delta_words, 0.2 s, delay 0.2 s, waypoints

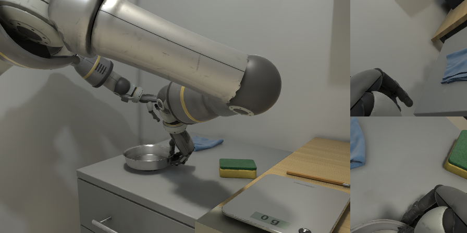R -7 295 858, -47 76 45, 85 52 1, 0, tips 13 35 104, 18 44 105, 6 46 105, -10 45 102, -24 42 92. L -49 252 1198, 42 91 0, -91 42 -1, 15, tips 12 -20 105, 13 -59 105, 5 -36 62, -8 -34 55, -18 -33 50. Camera 1046, 0 20 98, 100 0 0

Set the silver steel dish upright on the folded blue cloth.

R right 1 up 25 away 1 cw 1t506532479i498479488m498490494r501495498l500500500 L right 0 ccw 1 open 1t500500500i500500500m500500500r500500500l500500500
